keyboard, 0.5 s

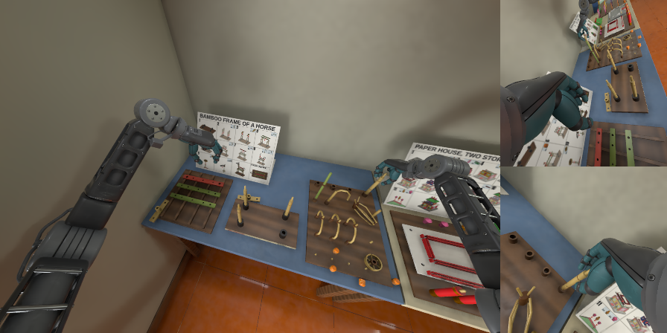R 559 575 419, 0 100 0, 0 0 100, 27, tips 15 26 124, 24 68 126, 6 67 125, -10 40 66. L -150 436 399, 0 100 -1, -96 0 -26, 36, tips 15 -21 124, 24 -72 125, 6 -72 125, -10 -40 66. Base. Camera 716, 0 76 65, 100 0 0

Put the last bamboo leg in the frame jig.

R> f8 x10 thumb 0 5 0 index 0 -8 1 middle 0 -5 0 L> x1
